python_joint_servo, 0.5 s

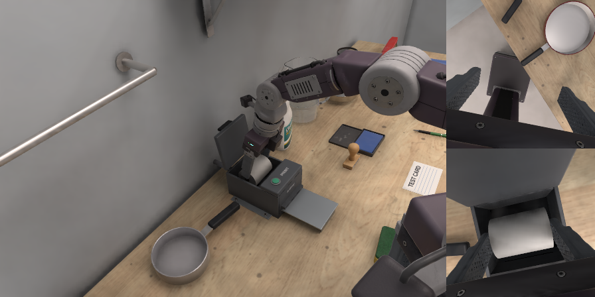R joints 48 72 46 1 46 -4, 458 -626 100, 19 -19 -96, -71 -71 0, 80. L joints -31 25 61 0 93 31, 407 -19 420, 0 0 -100, 0 -100 0, 110. Torso joints 823. Camera 547 62 740, -1 -77 -64, -99 10 -11
right.servo_j([0.840, 1.263, 0.808, 0.019, 0.795, -0.067])
right.gripper.move(0.080)
left.servo_j([-0.534, 0.441, 1.069, -0.001, 1.631, 0.535])
left.gripper.move(0.110)
torso.move(0.823)

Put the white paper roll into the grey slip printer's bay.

right.servo_j([0.840, 1.294, 0.794, 0.019, 0.776, -0.067])
right.gripper.move(0.074)
left.servo_j([-0.534, 0.440, 1.070, 0.000, 1.631, 0.535])
